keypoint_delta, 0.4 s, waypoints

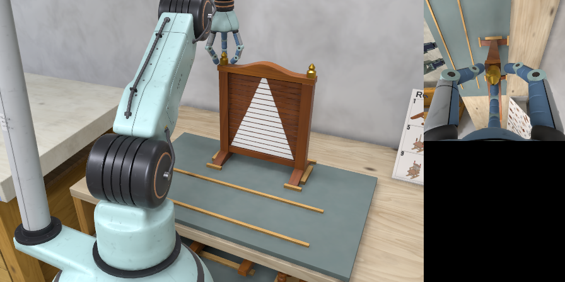R 29 403 1218, 0 100 0, 87 0 49, 42, tips 0 -29 147, 25 14 147, -25 15 147. Base. Camera 787, -1 50 87, 100 3 0

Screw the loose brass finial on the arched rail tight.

R499500502542500469457500530t500500500i499500500m500500500 B500500500
